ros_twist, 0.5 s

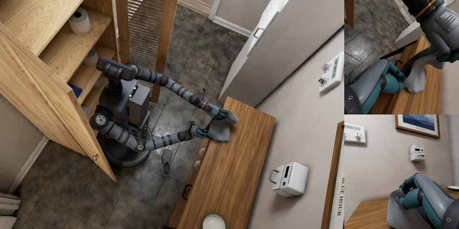R -596 -242 945, -86 -30 -42, -52 56 65, 8, tips 17 34 125, 22 57 125, 4 57 125, -12 55 121, -28 53 109. L -550 -100 845, -95 -21 -24, -32 74 60, 2, tips 14 -35 126, 20 -53 126, 4 -52 126, -13 -47 122, -28 -49 109. Camera -346 549 2402, 4 -39 -92, -91 -39 13

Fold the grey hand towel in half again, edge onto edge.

right_twist: {linear: {x: 0.001, y: -0.046, z: -0.036}, angular: {x: 0.29, y: -0.03, z: 0.12}}
right_gripper: {position: 0.000}
right_thumb: {thumb_x: 0.000, thumb_y: 0.000, thumb_z: 0.000}
right_index: {index_x: 0.000, index_y: 0.000, index_z: 0.000}
right_middle: {middle_x: 0.000, middle_y: 0.000, middle_z: 0.000}
right_ring: {ring_x: 0.000, ring_y: 0.000, ring_z: 0.000}
right_little: {little_x: 0.000, little_y: 0.000, little_z: 0.000}
left_twist: {linear: {x: 0.001, y: 0.000, z: 0.001}, angular: {x: 0.10, y: 0.06, z: 0.01}}
left_gripper: {position: 0.000}
left_thumb: {thumb_x: 0.000, thumb_y: 0.000, thumb_z: 0.000}
left_index: {index_x: 0.000, index_y: 0.000, index_z: 0.000}
left_middle: {middle_x: 0.000, middle_y: 0.000, middle_z: 0.000}
left_ring: {ring_x: 0.000, ring_y: 0.000, ring_z: 0.000}
left_little: {little_x: 0.000, little_y: 0.000, little_z: 0.000}
